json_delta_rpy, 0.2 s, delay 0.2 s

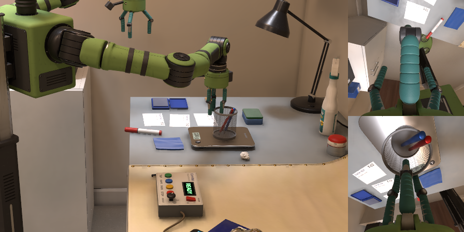R 534 -382 109, 0 0 -100, -64 -77 0, 33. L 493 -25 321, 0 0 -100, 0 -100 0, 102. Camera -995 -1511 825, 71 61 -36, 66 -75 2

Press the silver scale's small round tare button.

{"right": {"position": {"x": -34.1, "y": -0.4, "z": -0.1}, "rotation": {"roll": -0.3, "pitch": -2.3, "yaw": 2.6}, "grip": 0.05}}
